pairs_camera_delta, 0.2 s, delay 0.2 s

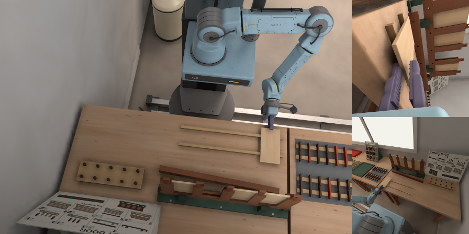R 409 44 1354, -13 94 -33, -3 -33 -94, 13. Base. Camera 1287, -2 -41 -91

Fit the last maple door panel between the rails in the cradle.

position x=+0 y=+0 z=-1 rotation rx=-0.9 ry=+0.1 rz=+0.0 grip=-13 | base forward=+0 left=+0 turn_left=+0.0
